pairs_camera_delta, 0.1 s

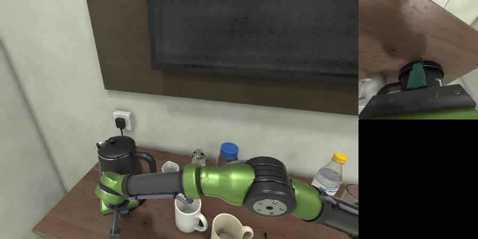R -174 281 576, -12 60 79, -95 15 -26, 0. Camera 574, 0 -88 -48

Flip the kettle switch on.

position x=+2 y=-9 z=-8 rotation rx=-0.5 ry=-0.9 rz=-0.5
